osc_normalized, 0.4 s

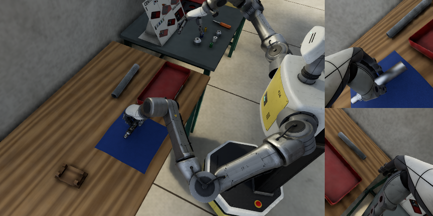R 539 -378 1068, 0 0 -100, 100 0 0, 104, tips 9 -10 133, 25 112 135, 7 113 135, -11 113 131. L 722 147 894, 0 0 -100, -93 37 0, 21, tips 15 -30 134, 25 -67 136, 6 -67 136, -11 -67 131. Base. Camera 534 756 1803, 7 -62 -78, -98 -17 5

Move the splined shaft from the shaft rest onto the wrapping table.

[0.000, 0.000, 0.000, 0.000, 0.000, 0.000, -1.00, 0.000, 0.000, 0.000, 0.000, 0.000, 0.000, 0.000, 0.000, 0.000, 0.000, 0.000, 0.000, -0.081, 0.149, -0.091, -0.005, 0.001, 0.139, 0.87, 0.000, 0.000, 0.000, 0.000, 0.000, 0.000, 0.000, 0.000, 0.000, 0.000, 0.000, 0.000, 0.000, 0.000, 0.000]
